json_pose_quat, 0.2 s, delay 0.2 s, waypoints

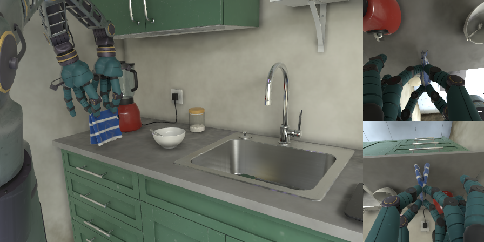R 674 470 1088, 35 -1 -94, 4 100 1, 0, tips 0 -18 233, 37 124 232, 0 9 236, -37 124 232. L 769 462 1088, 0 1 -100, -14 -99 -1, 0, tips 0 16 232, 37 -124 232, 0 -12 235, -37 -125 232. Camera -82 -665 1332, 75 62 -23, 63 -78 -4
{"right": {"position": [0.674, 0.470, 1.088], "rotation": [0.178, 0.021, 0.984, 0.000], "gripper": 0.000, "thumb": [0.000, -0.018, 0.233], "index": [0.037, 0.124, 0.232], "middle": [0.000, 0.009, 0.236], "ring": [-0.037, 0.124, 0.232]}, "left": {"position": [0.769, 0.462, 1.088], "rotation": [0.004, -0.998, 0.070, -0.001], "gripper": 0.000, "thumb": [0.000, 0.016, 0.232], "index": [0.037, -0.124, 0.232], "middle": [0.000, -0.012, 0.235], "ring": [-0.037, -0.125, 0.232]}}

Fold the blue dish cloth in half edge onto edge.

{"right": {"position": [0.680, 0.470, 1.050], "rotation": [0.175, 0.026, 0.984, 0.001], "thumb": [0.000, -0.005, 0.228], "index": [0.037, 0.123, 0.232], "middle": [0.000, -0.011, 0.227]}, "left": {"position": [0.777, 0.466, 1.050], "thumb": [0.000, -0.007, 0.221], "index": [0.037, -0.124, 0.233], "middle": [0.000, 0.023, 0.217], "ring": [-0.037, -0.124, 0.232]}}
